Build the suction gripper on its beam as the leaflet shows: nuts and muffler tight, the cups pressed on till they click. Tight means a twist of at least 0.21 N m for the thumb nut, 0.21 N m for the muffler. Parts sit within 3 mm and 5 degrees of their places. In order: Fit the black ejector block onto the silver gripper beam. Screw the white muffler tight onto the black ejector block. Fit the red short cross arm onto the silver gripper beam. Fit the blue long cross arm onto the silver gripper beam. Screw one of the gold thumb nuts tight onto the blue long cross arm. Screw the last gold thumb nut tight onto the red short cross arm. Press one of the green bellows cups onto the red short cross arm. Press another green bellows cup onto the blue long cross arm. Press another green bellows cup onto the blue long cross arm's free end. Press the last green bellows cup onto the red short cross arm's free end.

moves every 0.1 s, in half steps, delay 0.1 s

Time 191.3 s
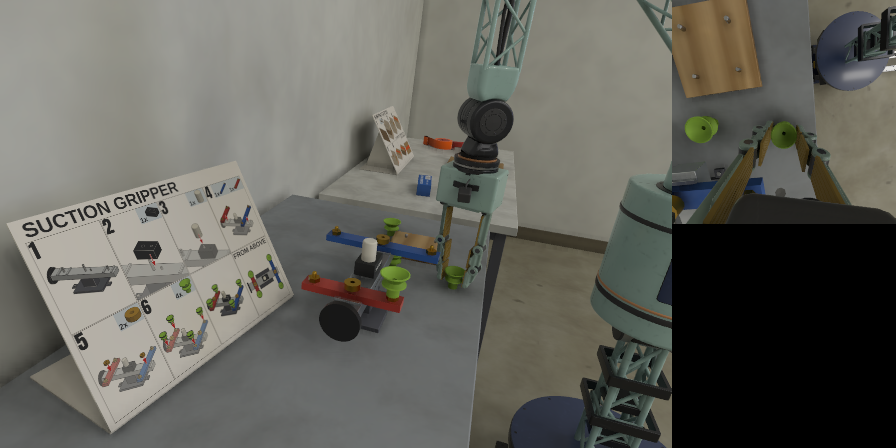C522 R574615471500600500583500444044e588413472

hold
R498478500
R498454498
R496422498
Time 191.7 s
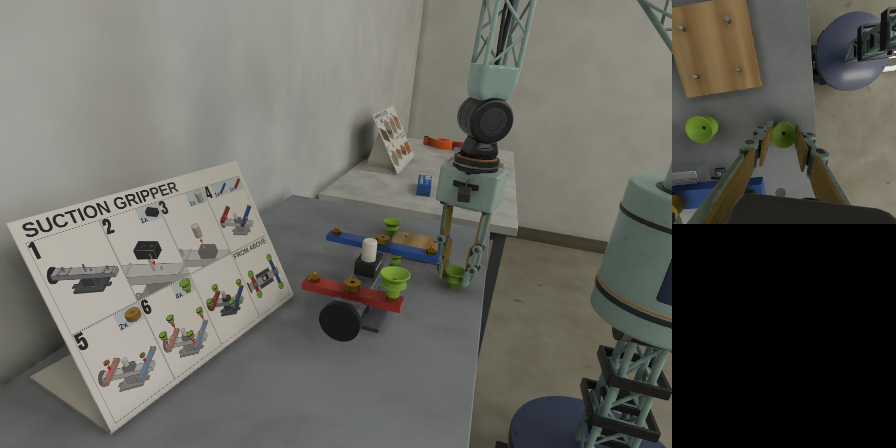C522 R574614471500600500583500444043e589412472

R488406497500502500500
R475402491500504498500
R461412485500504498500
R448432480500504498500
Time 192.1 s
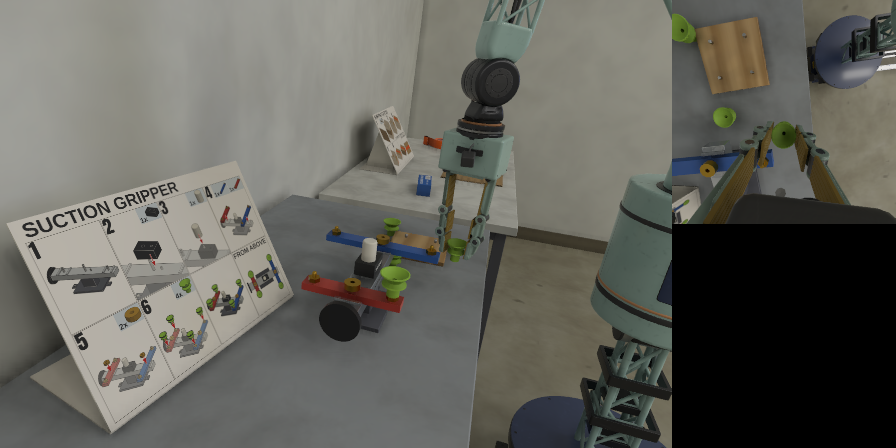C522 R572595470499600500582501443043e604397473

R444446479
R452468482500502498500
R469488488
R484502496
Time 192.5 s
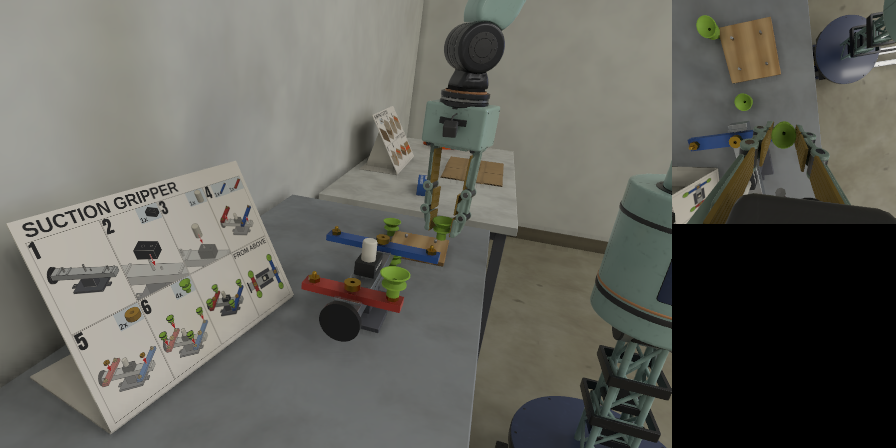C522 R561583466500600500581500441043e611392471

R496506500
R500504500
hold
R500500500500500502500
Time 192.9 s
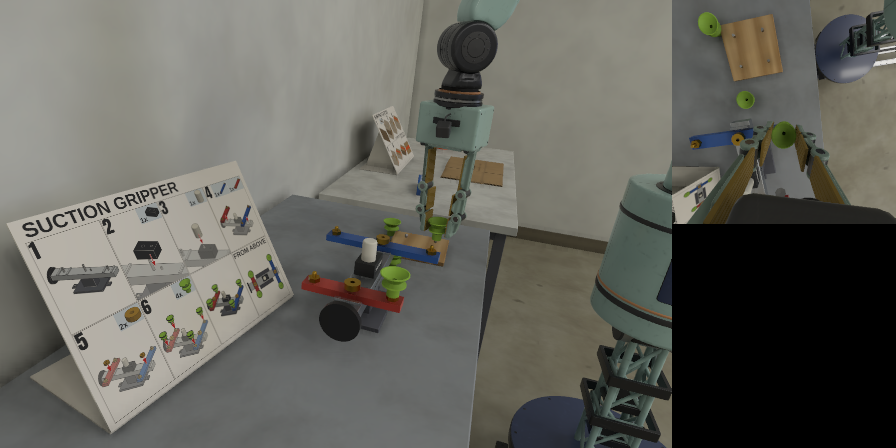C522 R559584465501600500581500441043e610393471

R500500500
hold
hold
hold
